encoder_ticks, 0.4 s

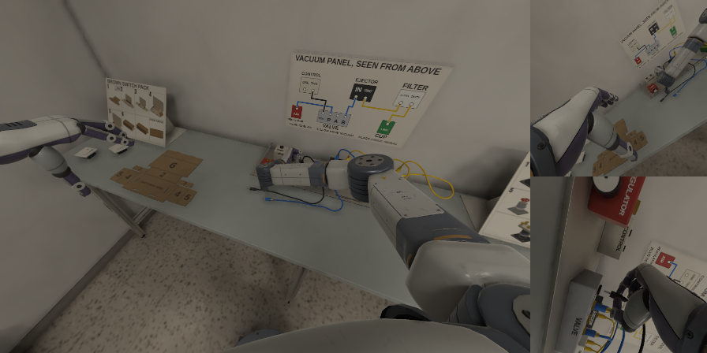R joints 70 23 -102 68 7 -98 43, 668 -319 88, -5 -95 -32, 99 -8 8, 1, tips 18 34 107, 19 55 108, 6 45 62, -10 44 55, -22 42 51. L joints 47 66 -13 130 87 -73 13, 459 220 377, 26 -22 -94, -72 60 -34, 96, tips 15 12 123, 21 -106 124, 4 -106 125, -13 -107 122, -28 -104 102. Torso joints 765. Base. Head -13 46. Camera 128 -19 617, 68 -16 -72, -23 -97 0
2849,2309,884,2827,2123,929,2535,1,18,34,107,19,55,108,6,45,62,-10,44,55,-22,42,51,2583,2796,1904,3522,3038,1218,2199,96,15,12,123,21,-106,124,4,-106,125,-13,-107,122,-28,-104,102,765,0,0,2048,1896,2570

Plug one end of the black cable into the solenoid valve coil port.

2835,2300,882,2807,2114,941,2545,0,19,44,101,22,43,100,6,45,62,-10,44,56,-22,42,51,2584,2795,1903,3521,3038,1217,2199,96,15,12,123,21,-106,124,4,-106,125,-13,-107,122,-28,-104,102,765,0,0,2048,1896,2570
